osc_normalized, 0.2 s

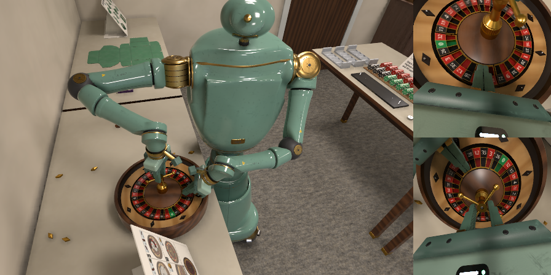R 293 -320 986, 0 0 -100, 89 -45 0, 27. L 306 -229 893, -10 -66 -75, -99 15 -1, 0. Base. Camera 913 -245 1754, -72 11 -68, 12 99 3

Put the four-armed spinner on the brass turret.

[-0.004, 0.005, -0.025, 0.000, 0.000, 0.000, 0.62, 0.000, 0.000, 0.000, 0.000, 0.000, 0.000, 1.00, 0.000, 0.000, 0.000]
